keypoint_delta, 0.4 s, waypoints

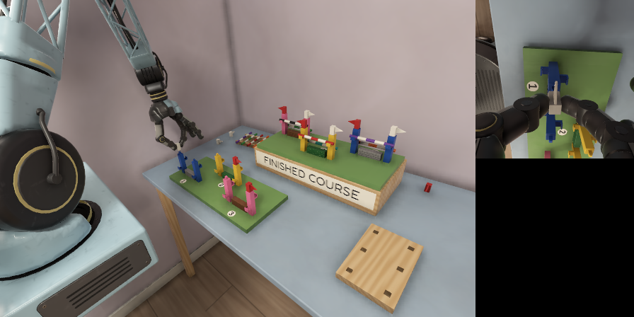R -289 392 852, 12 99 -6, 72 -4 70, 8, tips 0 -17 175, 30 95 176, 0 14 177, -30 95 176. Base. Camera 544, -6 50 87, 99 12 0

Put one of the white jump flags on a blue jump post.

R498502501511499504500499493t500517493i500500500m500474487r500500500
